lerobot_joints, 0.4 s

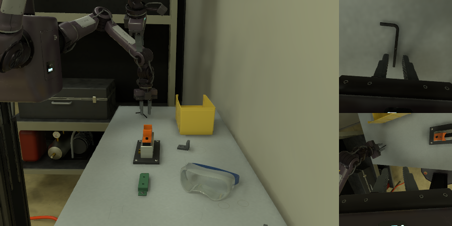R joints 152 22 -122 105 -25 48 -154, 434 65 381, 4 50 -87, -7 -86 -50, 30. L joints -51 123 21 103 -52 12 57, 437 396 23, 0 -1 -100, 94 34 -1, 28. Torso joints 705. Base. Camera 505 -1014 460, 4 95 -30, 100 -3 2
{"right_j1.pos": 151.5, "right_j2.pos": 22.1, "right_j3.pos": -122.4, "right_j4.pos": 104.5, "right_j5.pos": -25.0, "right_j6.pos": 48.4, "right_j7.pos": -153.7, "right_grip.pos": 28, "left_j1.pos": -51.2, "left_j2.pos": 122.6, "left_j3.pos": 20.6, "left_j4.pos": 102.9, "left_j5.pos": -51.6, "left_j6.pos": 12.2, "left_j7.pos": 57.3, "left_grip.pos": 26, "t1.pos": 704.6, "forward.pos": 0.0, "left.pos": 0.0, "turn_left.pos": 0.0}

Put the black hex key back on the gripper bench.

{"right_j1.pos": 151.5, "right_j2.pos": 22.2, "right_j3.pos": -122.4, "right_j4.pos": 104.6, "right_j5.pos": -25.0, "right_j6.pos": 48.4, "right_j7.pos": -153.7, "right_grip.pos": 28, "left_j1.pos": -41.2, "left_j2.pos": 121.5, "left_j3.pos": 19.5, "left_j4.pos": 105.4, "left_j5.pos": -58.9, "left_j6.pos": 16.0, "left_j7.pos": 56.3, "left_grip.pos": 26, "t1.pos": 704.7, "forward.pos": 0.0, "left.pos": 0.0, "turn_left.pos": 0.0}
